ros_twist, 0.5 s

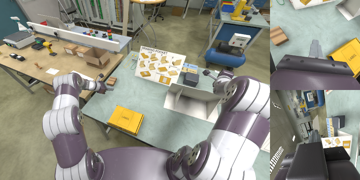R 508 -506 378, 78 -54 -31, -26 18 -95, 0. L 598 178 143, 38 -66 -64, -87 -50 0, 0. Base. Head 0 50. Camera 21 -3 820, 64 0 -77, 0 -100 0

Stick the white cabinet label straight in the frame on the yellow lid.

right_twist: {linear: {x: 0.000, y: 0.002, z: 0.001}, angular: {x: 0.00, y: 0.00, z: 0.00}}
right_gripper: {position: 0.000}
left_twist: {linear: {x: 0.000, y: 0.002, z: 0.000}, angular: {x: 0.00, y: 0.00, z: 0.00}}
left_gripper: {position: 0.000}
cmd_vel: {linear: {x: -0.177, y: 0.239}, angular: {z: -0.390}}
head: {pan: 0.00, tilt: 0.00}
